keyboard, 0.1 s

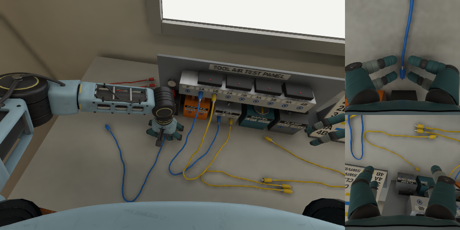R 448 426 183, 0 100 0, -100 0 0, 112, tips 19 -66 131, 19 66 131, -19 66 131, -19 -66 131. L -28 610 266, 0 100 -1, -98 0 19, 18, tips 19 17 109, 19 -17 109, -19 -18 109, -19 18 109. Base. Head 0 60. Camera 617, 0 86 50, 100 0 0

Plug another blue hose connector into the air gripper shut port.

L> f4 x9 thumb 0 -1 0 index 0 1 0 middle 0 1 0
